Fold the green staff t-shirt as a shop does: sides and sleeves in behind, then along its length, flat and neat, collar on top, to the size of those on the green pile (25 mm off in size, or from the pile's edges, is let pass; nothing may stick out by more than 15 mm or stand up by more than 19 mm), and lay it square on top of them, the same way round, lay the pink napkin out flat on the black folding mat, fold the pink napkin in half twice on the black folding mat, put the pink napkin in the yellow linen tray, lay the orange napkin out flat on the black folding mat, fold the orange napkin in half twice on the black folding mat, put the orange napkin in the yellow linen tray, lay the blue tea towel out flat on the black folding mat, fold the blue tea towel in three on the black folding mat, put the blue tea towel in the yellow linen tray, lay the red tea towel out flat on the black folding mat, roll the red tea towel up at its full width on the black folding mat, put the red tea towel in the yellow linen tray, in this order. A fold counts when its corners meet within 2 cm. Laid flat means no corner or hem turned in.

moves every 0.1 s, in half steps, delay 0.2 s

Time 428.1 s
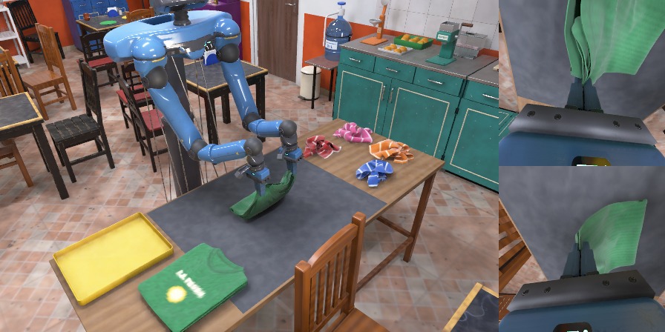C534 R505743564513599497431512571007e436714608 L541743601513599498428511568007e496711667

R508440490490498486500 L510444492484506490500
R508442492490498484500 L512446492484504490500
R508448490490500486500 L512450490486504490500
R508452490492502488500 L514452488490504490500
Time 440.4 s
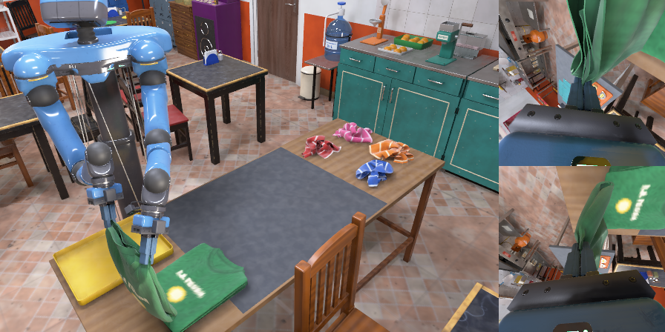C534 R384698467508589456570526566007e338695541 L421698430487576437560557556007e412665545

hold
hold
R498500498 L498500498498500500500
R494502496 L494500496
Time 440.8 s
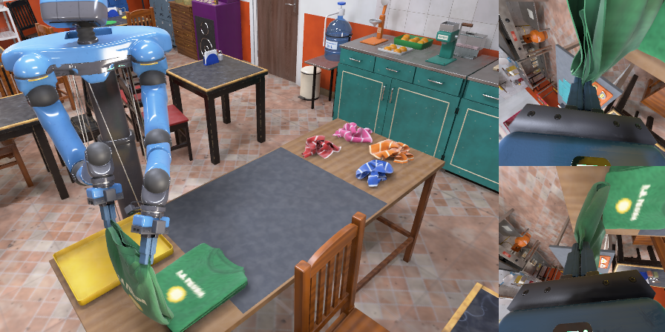C534 R384698467508589456570526566007e338695541 L421698430487576437560557556007e412665545

R492504494 L492502494498500502500
R492504492 L492502490496500502500
R492504490 L492504488
R492504490 L490502490496500500500
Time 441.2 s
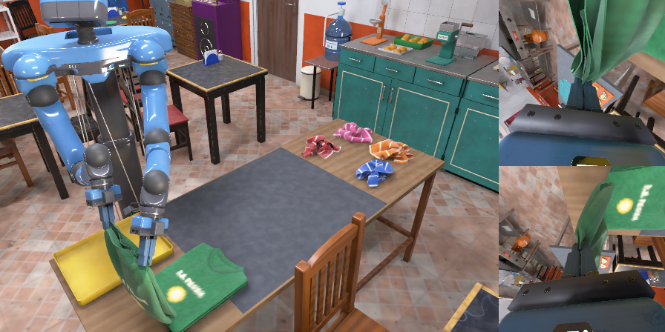C534 R383699466508589456570526566007e337695541 L420699429486575435559559556007e411665544

R494504492 L492500494496500500500
R496502496 L496502496496500500500
R496500498
R498500500
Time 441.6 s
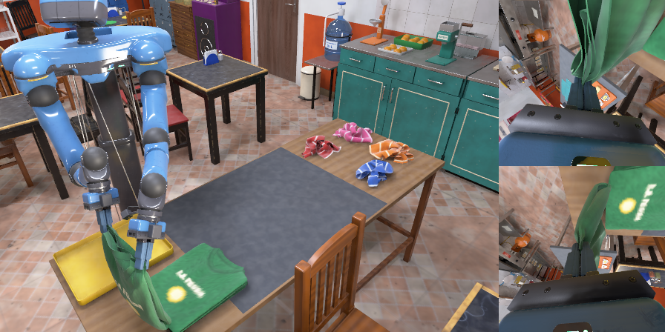C534 R382700464508589456570526566007e336695540 L418699426486573433559560554007e410664544

hold
hold
hold
hold
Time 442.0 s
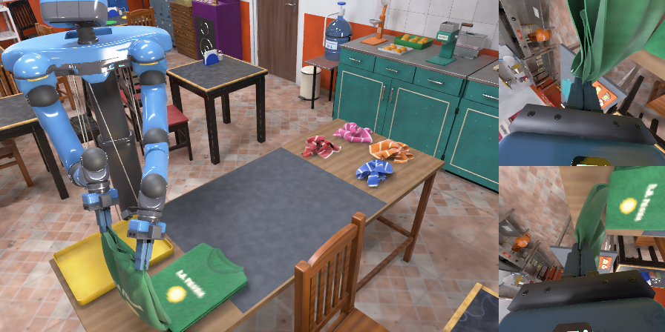C534 R381700464508589456570526566007e336695540 L418700426486573433559561554007e410664544

L498498500
R498498500
hold
hold
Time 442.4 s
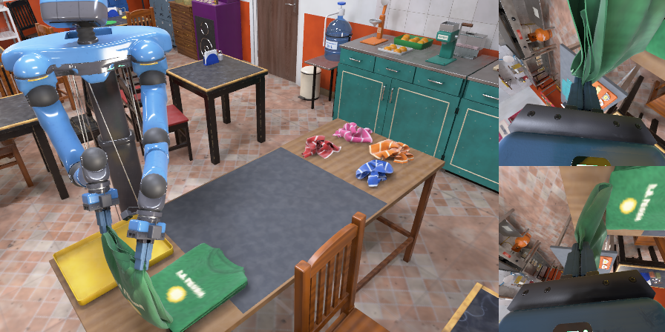C534 R381700464508589456570526566007e336695540 L418700426486573433559561554007e410664544

hold
hold
R500498502
hold
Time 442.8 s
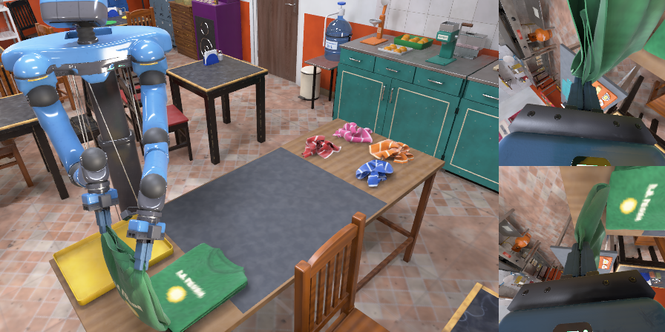C534 R381700464508589456570526566007e336695539 L418700426486573433559561554007e410664544

hold
R500502502 L500502500
R500514502e500516500 L500514500e502516500
R500532502e500534500 L500532502e502536500
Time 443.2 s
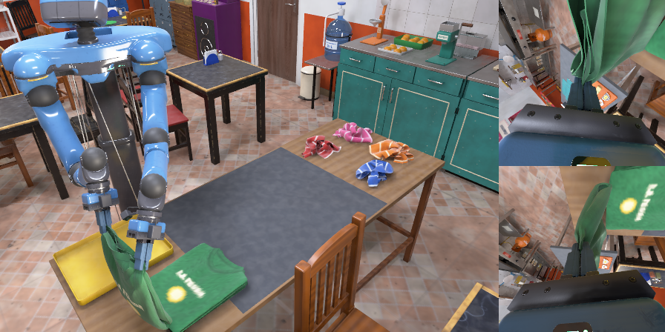C534 R381700464508589456570526566007e336695540 L418700426486573433559561554007e410664544

R498546500e498544502 L500546502e502544500
R500548498e498544502 L500546498e500540500
R500544500e500542500 L500544500e500540500
R500538502e500540500 L498538502e502540500
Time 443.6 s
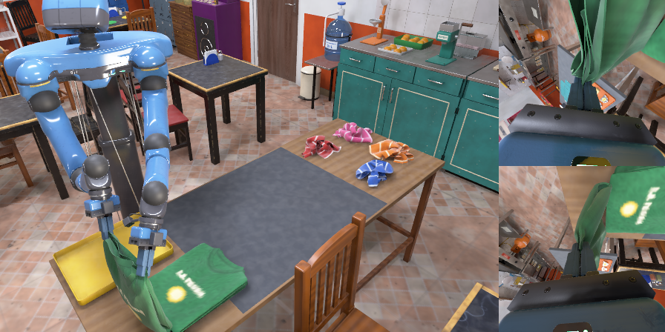C534 R381708464508589456570526566007e336702540 L418708426486573433559560554007e410670544

R498528502e502536498 L498530502e502538500
R498516502e504526496 L500516502e502530500
L500502500
hold
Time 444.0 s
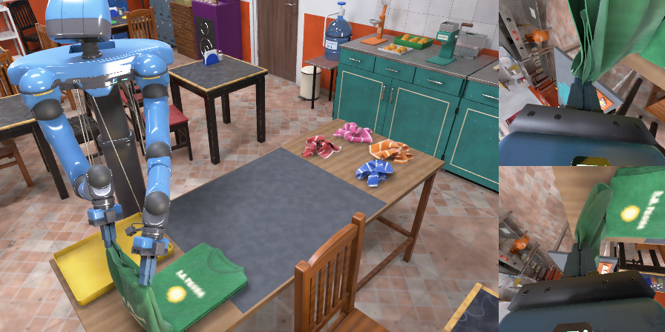C534 R381716464508589456570526566007e336711540 L418716426486573433559560554007e410678544

R500498502
hold
hold
hold
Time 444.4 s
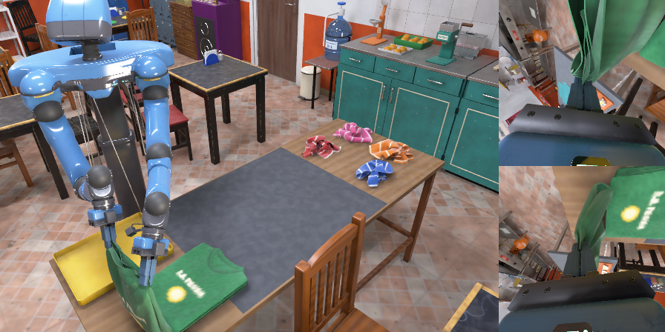C534 R381716464508589456570526566007e336712540 L418716426486573433559561554007e410680544

hold
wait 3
R504498506502500498500 L504498506
R510500510 L508498510502502500500
R516500516502502498500 L516500518504502498500
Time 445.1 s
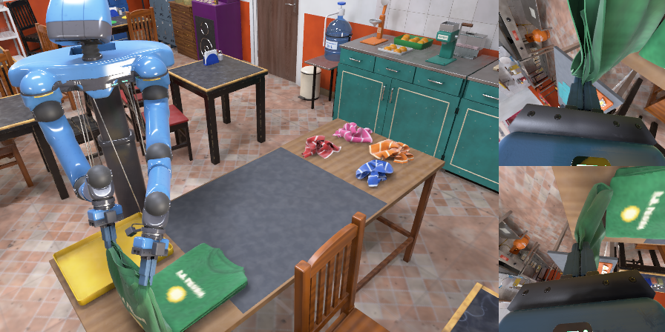C534 R381716464508589456570526566007e336712540 L418716426486573433559561554007e410680544

R524500522504502498500 L522498522504500498500
R528498528504500498500 L528502528504500498500
R530498530504500498500 L529500532504500498500
R531500533 L531500535504500498500
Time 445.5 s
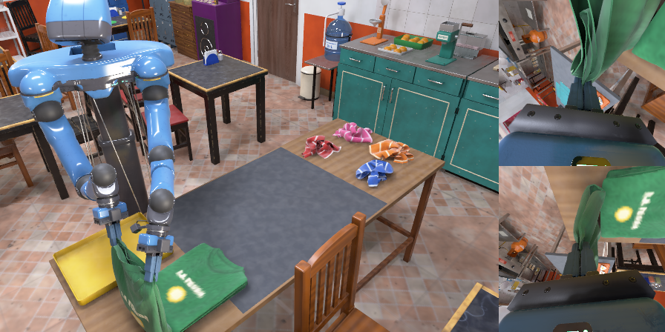C534 R385717468510590458571523567007e338711541 L422716430487575435559558555007e412683545

R533500535504500498500 L531502535
R531502533504502496500 L531504535502500498500
R532502531504502496500 L531504533504500498500
R528504528504500498500 L530504528504502498500
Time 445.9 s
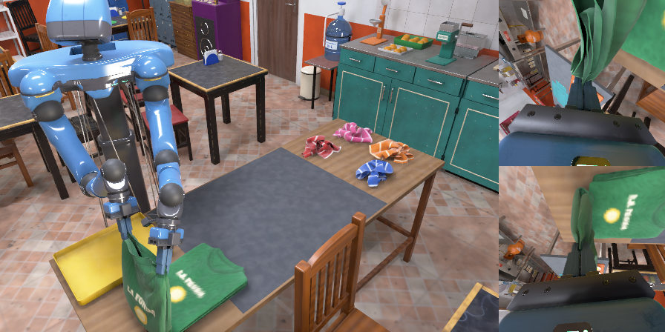C534 R393717475511591461571521567007e341711543 L429717438488577437560556557007e415691549

R528504528504500498500 L528506528504502498500
R528506526504500496500 L526508528
R528508528506500496500 L528510528502500498500
R528512530506500498500 L530512530504502498500
